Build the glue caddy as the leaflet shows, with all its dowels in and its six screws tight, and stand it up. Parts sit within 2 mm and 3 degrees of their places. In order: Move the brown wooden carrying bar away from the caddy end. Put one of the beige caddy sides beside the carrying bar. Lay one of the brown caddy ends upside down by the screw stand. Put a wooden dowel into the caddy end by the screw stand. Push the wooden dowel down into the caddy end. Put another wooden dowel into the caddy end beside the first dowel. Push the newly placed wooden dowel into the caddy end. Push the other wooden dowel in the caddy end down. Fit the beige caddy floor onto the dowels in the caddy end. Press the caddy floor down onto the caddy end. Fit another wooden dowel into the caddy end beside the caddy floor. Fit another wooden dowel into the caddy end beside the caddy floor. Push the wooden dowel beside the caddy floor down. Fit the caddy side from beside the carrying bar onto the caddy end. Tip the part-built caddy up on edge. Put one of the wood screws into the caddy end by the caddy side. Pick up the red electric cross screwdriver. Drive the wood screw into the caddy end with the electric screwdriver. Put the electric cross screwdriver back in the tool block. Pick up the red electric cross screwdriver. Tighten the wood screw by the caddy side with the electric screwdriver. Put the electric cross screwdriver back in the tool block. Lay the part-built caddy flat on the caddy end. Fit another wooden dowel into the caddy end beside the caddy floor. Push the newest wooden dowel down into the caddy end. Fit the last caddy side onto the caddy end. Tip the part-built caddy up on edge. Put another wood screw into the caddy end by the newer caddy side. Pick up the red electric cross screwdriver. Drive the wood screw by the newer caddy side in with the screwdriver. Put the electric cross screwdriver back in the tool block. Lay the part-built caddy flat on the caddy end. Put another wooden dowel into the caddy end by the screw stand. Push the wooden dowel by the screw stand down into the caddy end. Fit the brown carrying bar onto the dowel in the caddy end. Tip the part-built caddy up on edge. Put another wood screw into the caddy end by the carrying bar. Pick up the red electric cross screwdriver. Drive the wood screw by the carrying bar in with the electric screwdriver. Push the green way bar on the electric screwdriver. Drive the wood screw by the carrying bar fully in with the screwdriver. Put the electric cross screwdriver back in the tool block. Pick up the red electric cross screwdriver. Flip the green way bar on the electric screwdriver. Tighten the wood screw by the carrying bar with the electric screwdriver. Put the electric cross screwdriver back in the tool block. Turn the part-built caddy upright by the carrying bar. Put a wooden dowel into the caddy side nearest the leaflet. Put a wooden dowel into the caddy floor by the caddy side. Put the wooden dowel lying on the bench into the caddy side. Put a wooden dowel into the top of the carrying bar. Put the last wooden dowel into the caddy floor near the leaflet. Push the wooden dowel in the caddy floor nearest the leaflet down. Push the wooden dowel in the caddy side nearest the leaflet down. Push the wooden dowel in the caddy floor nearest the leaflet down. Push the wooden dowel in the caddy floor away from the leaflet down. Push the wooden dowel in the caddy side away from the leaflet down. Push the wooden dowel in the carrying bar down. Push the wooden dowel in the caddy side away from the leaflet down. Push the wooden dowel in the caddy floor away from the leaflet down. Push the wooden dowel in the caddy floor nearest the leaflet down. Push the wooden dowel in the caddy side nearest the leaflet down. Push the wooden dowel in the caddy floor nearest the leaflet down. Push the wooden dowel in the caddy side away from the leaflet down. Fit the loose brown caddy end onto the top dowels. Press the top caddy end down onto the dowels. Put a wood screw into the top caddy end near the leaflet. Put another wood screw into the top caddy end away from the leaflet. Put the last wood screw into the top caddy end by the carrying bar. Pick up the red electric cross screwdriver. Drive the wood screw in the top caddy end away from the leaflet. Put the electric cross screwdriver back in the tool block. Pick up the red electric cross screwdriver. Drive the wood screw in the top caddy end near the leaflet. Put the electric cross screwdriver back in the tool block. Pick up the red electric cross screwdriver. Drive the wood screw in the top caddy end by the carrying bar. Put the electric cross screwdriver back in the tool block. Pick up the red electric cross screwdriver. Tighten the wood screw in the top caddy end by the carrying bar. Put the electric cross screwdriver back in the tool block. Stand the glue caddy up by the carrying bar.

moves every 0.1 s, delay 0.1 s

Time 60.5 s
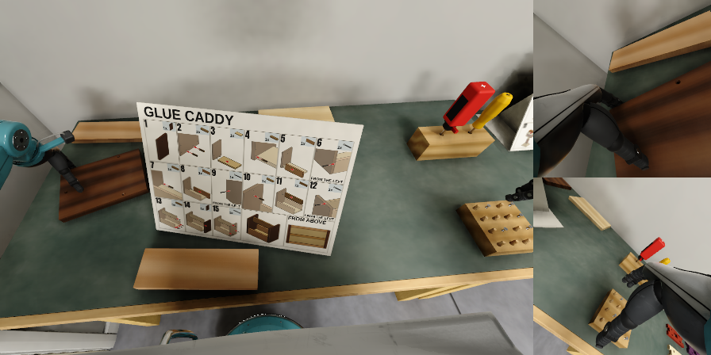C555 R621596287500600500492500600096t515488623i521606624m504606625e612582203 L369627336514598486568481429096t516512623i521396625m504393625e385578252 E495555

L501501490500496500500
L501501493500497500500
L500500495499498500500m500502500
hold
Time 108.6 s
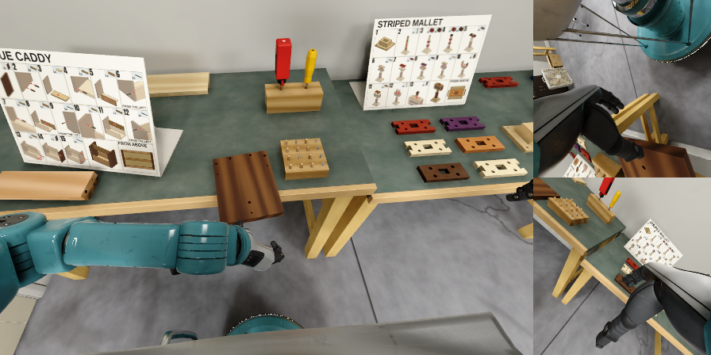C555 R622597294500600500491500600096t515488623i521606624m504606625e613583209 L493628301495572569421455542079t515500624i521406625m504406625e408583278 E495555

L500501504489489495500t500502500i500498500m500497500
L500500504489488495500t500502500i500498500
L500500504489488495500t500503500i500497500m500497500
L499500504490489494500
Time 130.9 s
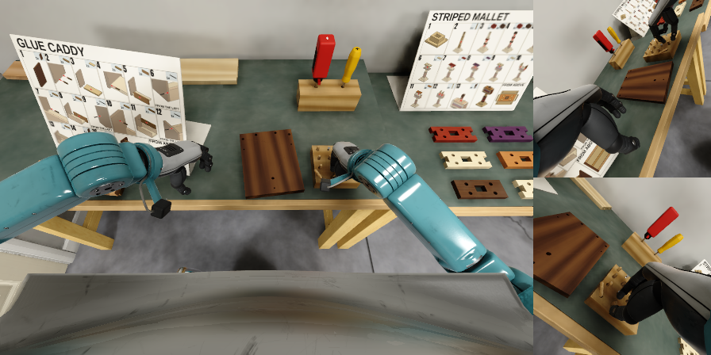C562 R544636325500600500499500600007t515530624i516562625m506543574e595605251 L461618312500600501451501413052t515486624i521420625m504419625e384583259 E500562

R501506500
hold
R500501500
hold
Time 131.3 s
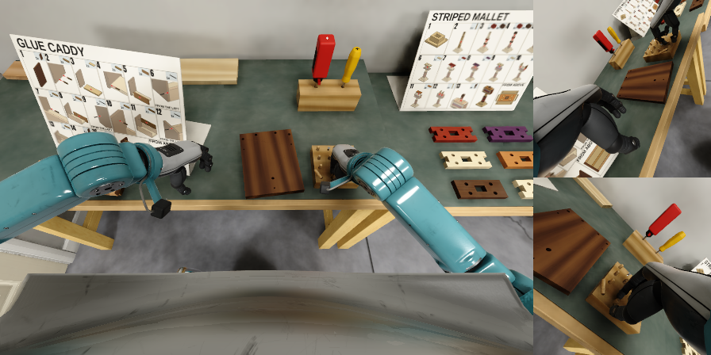C562 R544637325500600500499500600007t515530624i516562625m506543574e595605250 L461618312500600501451501413052t515486624i521420625m504419625e384583259 E500562

hold
Rt500505500i500496500
hold
Ri500495500
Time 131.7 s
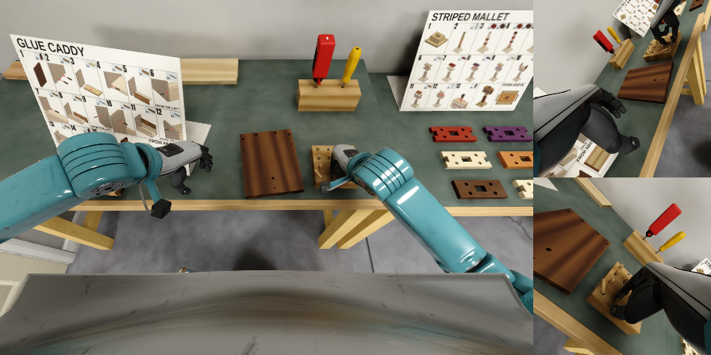C562 R544637325500600500499500600003t515534624i516560625m506543574e595605250 L461618312500600501451501413052t515486624i521420625m504419625e384583259 E500562

Rt500504500i501495500
Rt500504500i501495500
Rt500504500i501495500
Rt500502499i500496499
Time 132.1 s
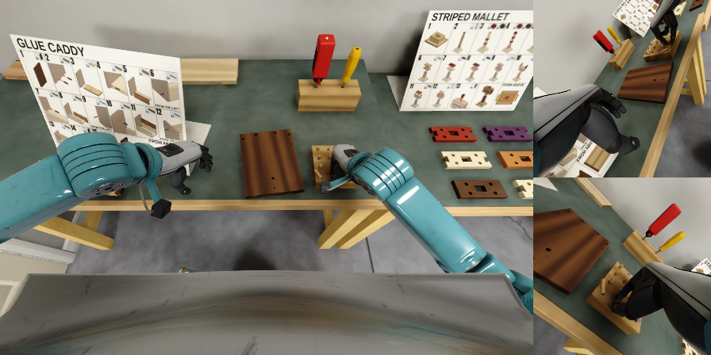C562 R544637325500600500499500600000t515537625i516557626m506543574e595605250 L461618312500600501451501413052t515486624i521420625m504419625e384583259 E500562

Rt500508497i501490496m500500498
Rt501514495i502485494m500500497
Rt501510497i502490496m500500497
Rt501505498i501494497m500500497
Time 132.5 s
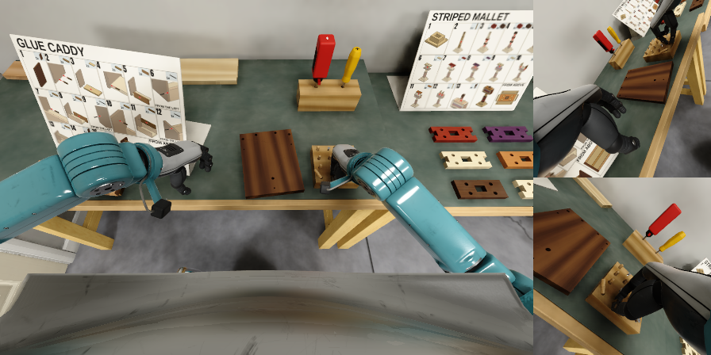C562 R544637325500600500499500600000t515538624i516555626m506543571e595605250 L461618312500600500451501413052t515486624i521420625m504419625e384583259 E500562

Rm500500497
Rm500500497
Ri501494498m500500497
Rm500500497
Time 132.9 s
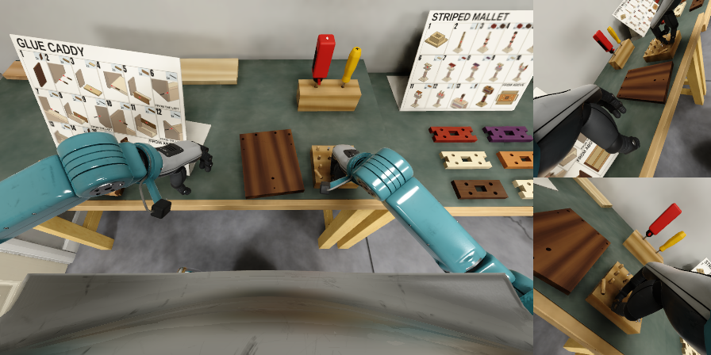C562 R544637325500600500499500600000t515537624i516556625m506544568e595605250 L461618312500600501451501413052t515486624i521420625m504419625e384583259 E500562

hold
Rm500500497
hold
hold
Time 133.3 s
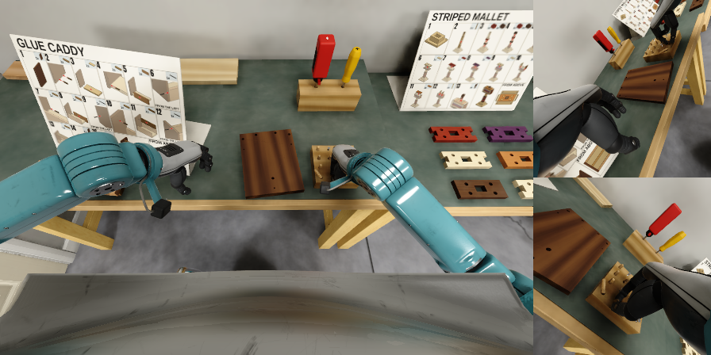C562 R544637325500600500499500600000t515537624i516556625m506544565e595605250 L461618312500600501451501413052t515486624i521420625m504419625e384583259 E500562

hold
hold
hold
R500497500
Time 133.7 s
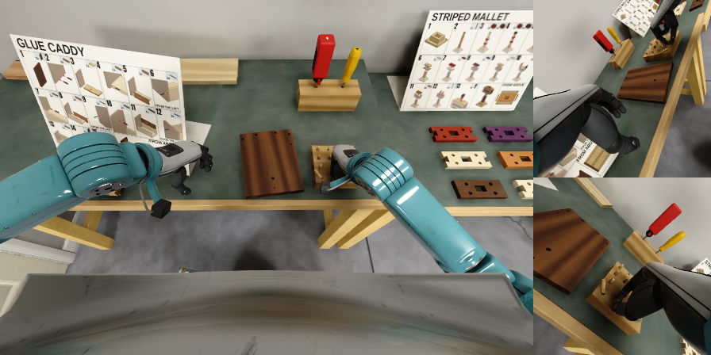C562 R544637325500600500499500600000t515537624i516556625m506544564e595605250 L461618312500600501451501413052t515486624i521420625m504419625e384583259 E500562

R499494500
R499493500
R500494500
R500496501
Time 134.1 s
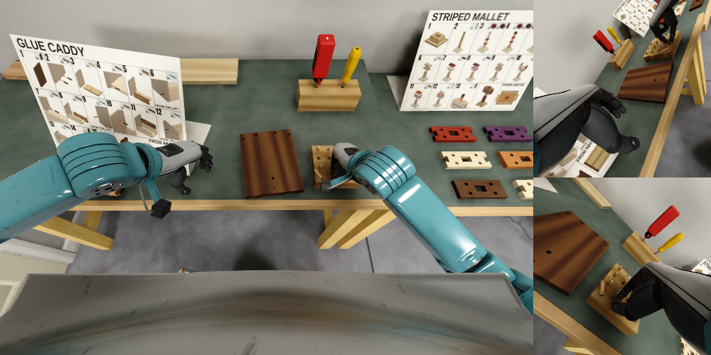C562 R544635325500600500499500600000t515537624i516556625m506544564e595605251 L461618312500600501451501413052t515486624i521420625m504419625e384583259 E500562

hold
R500500500
hold
hold
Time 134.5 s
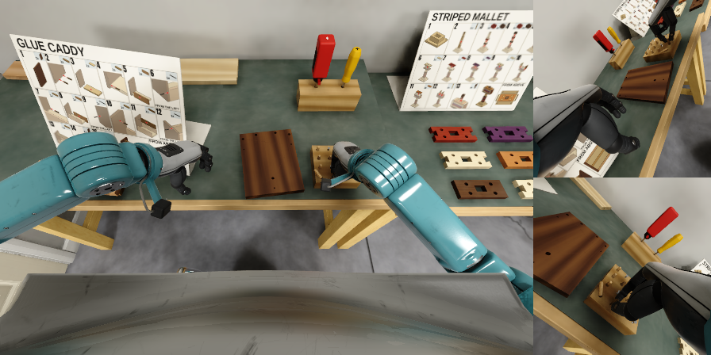C562 R544635325500600500499500600000t515537624i516556625m506544564e595605251 L461618312500600501451501413052t515486624i521420625m504419625e384583259 E500562

hold
hold
hold
hold
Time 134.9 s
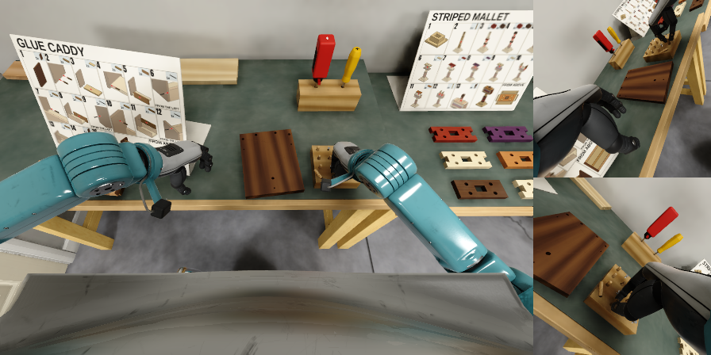C562 R544635325500600500499500600000t515537624i516556625m506544564e595605251 L461618312500600501451501413052t515486624i521420625m504419625e384583259 E500562

hold
hold
hold
Rt500504499i501496499m500501499
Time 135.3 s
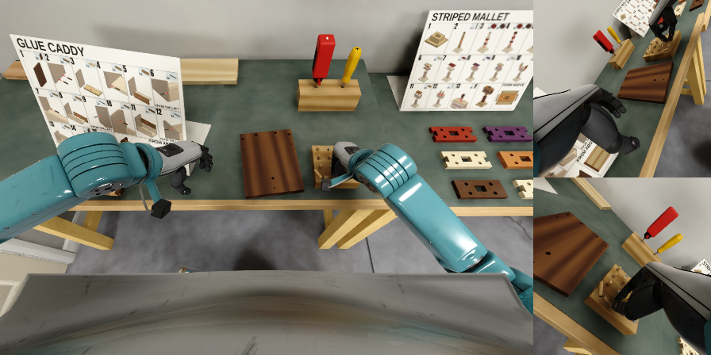C562 R544635325500600500499500600000t516540623i517552624m506544564e595605251 L461618312500600501451501413052t515486624i521420625m504419625e384583259 E500562

Rt500505499i501495499
Rt499500502i499500502m500500511
Rt499500501i499499501m500499511
R500499500t500503501i500498500
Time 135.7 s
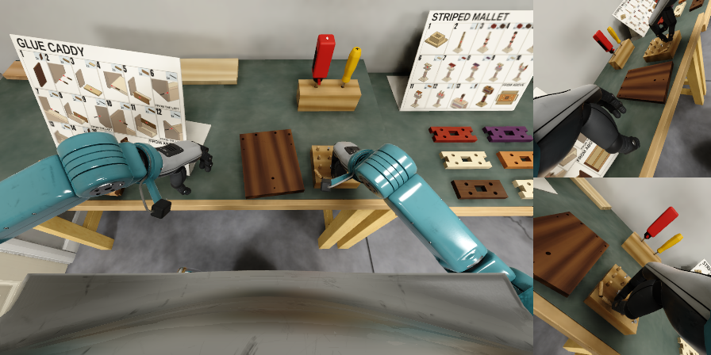C562 R544635325500600500499500600000t515539624i516553626m506543572e595605251 L461618312500600501451501413052t515486624i521420625m504419625e384583259 E500562

R500497501t500504499i501494498
R500495501t501511496i502490496m500500498
R500494501t501508498i501495499m500500497
R500493500t500506499i500499500
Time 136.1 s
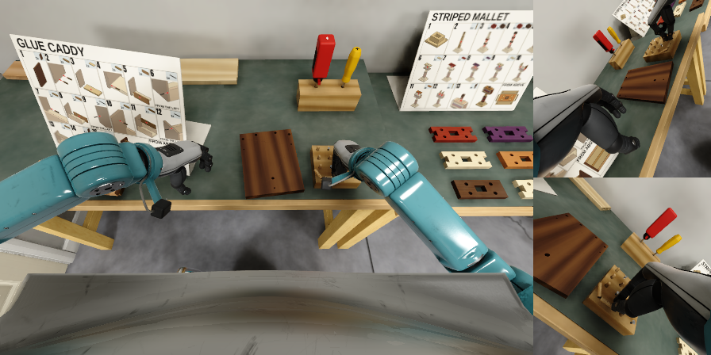C562 R544633326500600500499500600000t515539625i517548625m506544573e595605251 L461618312500600501451501413052t515486624i521420625m504419625e384583259 E500562

R499492500t501507499i500499500m500500499
R500492500t501506499i500499500m500500501
R500494500t502514495i502489496m500500499
R500496500m500500497
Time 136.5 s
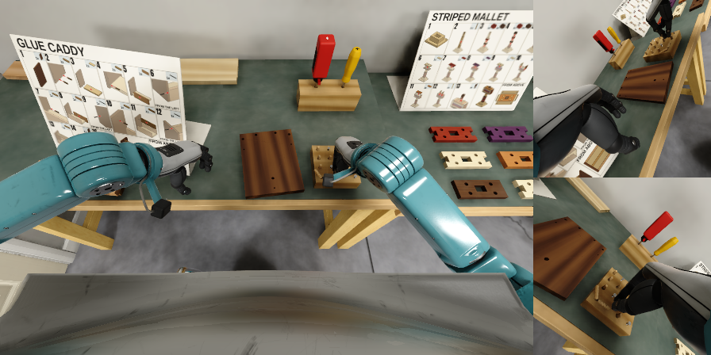C562 R544630326500600500499500600000t515541625i517551625m506544572e595604253 L461618312500600501451501413052t515486624i521420625m504419625e384583259 E500562

R500497500t501509497i501493498
R500498500t500503499i499499500m500500499
Rt501506498i500497499m500500502
Rt502514495i502487495m500500501
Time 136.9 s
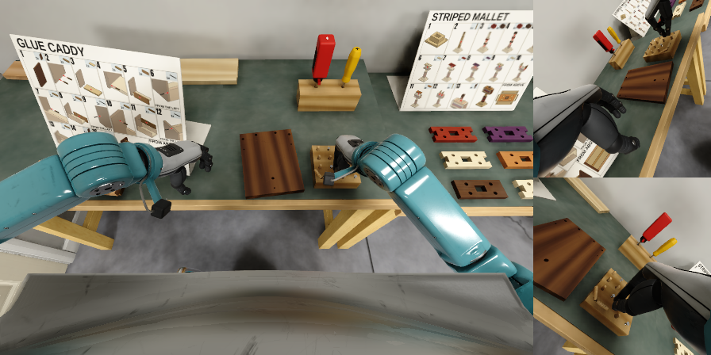C562 R544629326500600500499500600000t514540625i517551626m506544569e595604253 L461618312500600501451501413052t515486624i521420625m504419625e384583259 E500562

Ri502488495m500500498
Rt501505499i500498499
Rt501503500i500501501m500500501
Rm500500504
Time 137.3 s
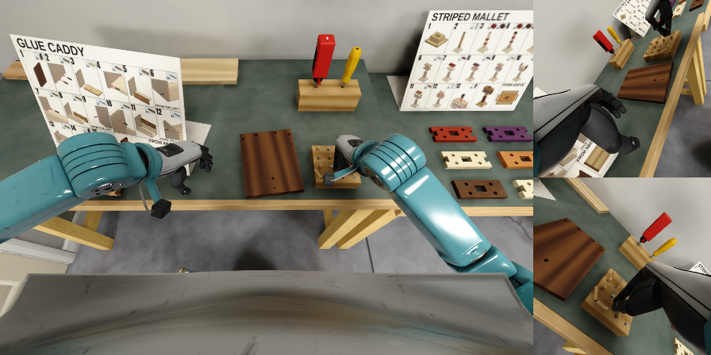C562 R544629326500600500499500600000t514539625i517549625m506544568e595604253 L461618312500600501451501413052t515486624i521420625m504419625e384583259 E500562

Rt501506498i500499499m500500504
Rt502516494i502486495m500500499
Rt503518493i503482493m500500497
Rt502515494i502487495
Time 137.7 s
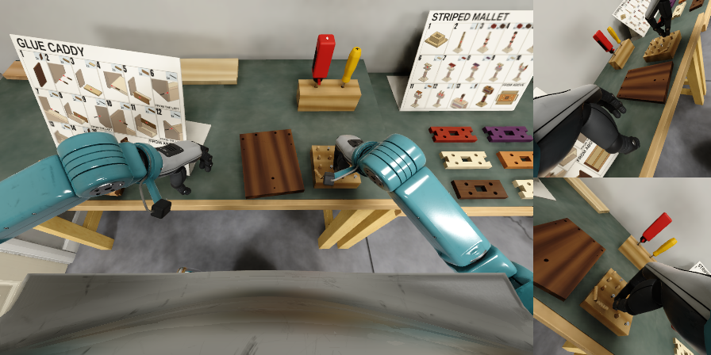C562 R544629326500600500499500600000t513543624i517551626m506544570e595604253 L461618312500600501451501413052t515486624i521420625m504419625e384583259 E500562

Rt502501500i500504501m500500499
Rt500478503i497530503m500500502
Rt501456501i497543500m500500504
Rt502452499i500542498m500500505
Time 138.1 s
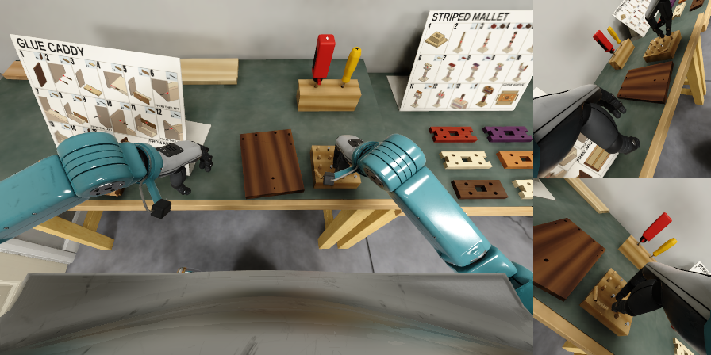C562 R544629326500600500499500600009t514532627i515569629m506543570e595604253 L461618312500600501451501413052t515486624i521420625m504419625e384583259 E500562

Rt502467496i501525496m500500502
Rt501482496i501514496m500500502
hold
Ri500504499
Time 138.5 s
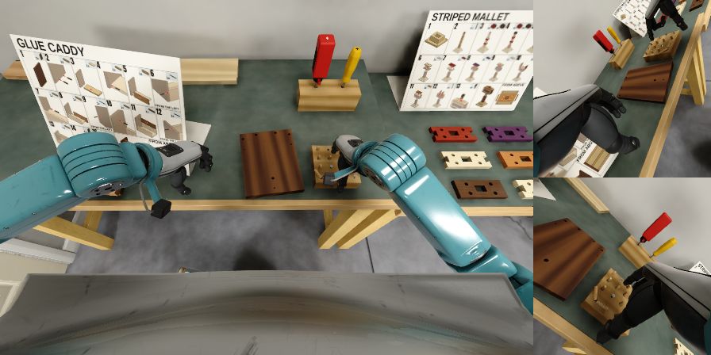C562 R544629326500600500499500600068t516490624i515603624m506543574e595604253 L461618312500600501451501413052t515486624i521420625m504419625e384583259 E500562

R499500501t500507501i500490502
R497501504t500514501i500483500
R495502507t500514499i500484497
R494502510t499512494i500489490
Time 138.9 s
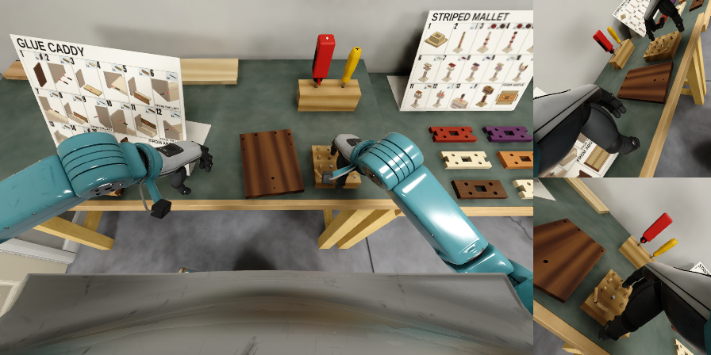C562 R543629327500600500499500600053t516499624i515591625m506543574e594605254 L461618312500600501451501413052t515486624i521420625m504419625e384583259 E500562

R494502513t500511488i501489484
R494503513t500511485i501490487
R494503513t501510488i501490493e496499511
R495502512t501512493i501490498
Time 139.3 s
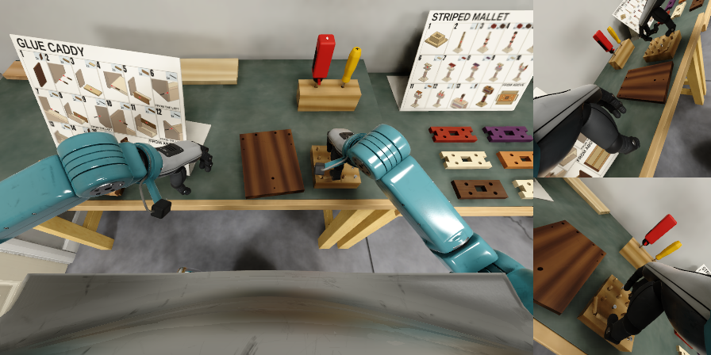C562 R540630333500600500499500600028t516515609i516575608m506543574e590605259 L461618312500600501451501413052t515486624i521420625m504419625e384583259 E500562

R496503512t501510497i501489499
R495503512t501511499i500495500
R494502511t501506500i500498500
R495502510t499496499i500499499m500500499
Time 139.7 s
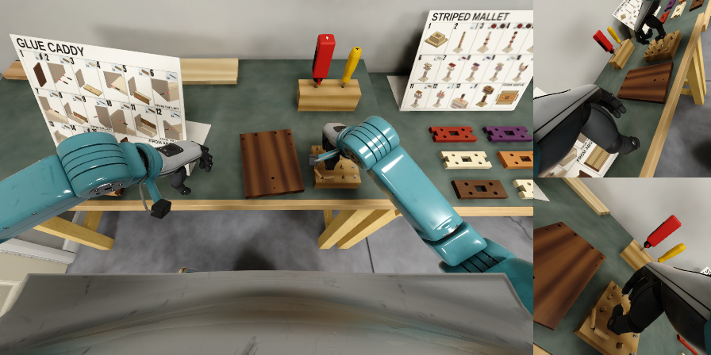C562 R538631337500600500499500600013t517527606i517566608m506543574e588605262 L461618312500600501451501413052t515486624i521420625m504419625e384583259 E500562

R497502508t499495500i500498500m500501500
R498501505t500501500i500498500m500501500
R499501503t501503500m500500501
Rt501504500
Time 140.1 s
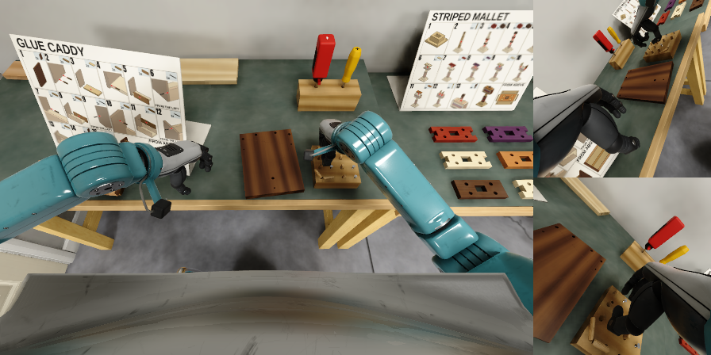C562 R537632340500600500499500600013t517526606i518565608m506544574e586604265 L461618312500600501451501413052t515486624i521420625m504419625e384583259 E500562

Rt500501500i500498500m500499500
Rt501504499i501495499m500500497
Rt500501500i500499500m500500499
Rt501501500i500501500m500500501
